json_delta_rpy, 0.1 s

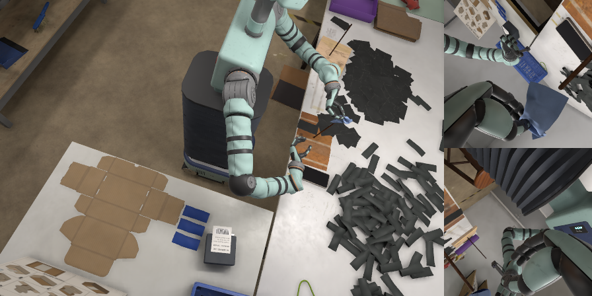R 387 -195 932, 59 81 0, -81 59 0, 25, tips 13 20 104, 17 58 105, 4 59 105. L 489 -63 1018, 85 -51 -14, 52 85 3, 2, tips 13 -33 103, 18 -46 104, 4 -48 105. Base. Camera 89 -830 1992, -4 42 -91, 95 29 10

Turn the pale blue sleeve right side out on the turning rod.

{"right": {"grip": 0.33}, "left": {"grip": 0.00}}
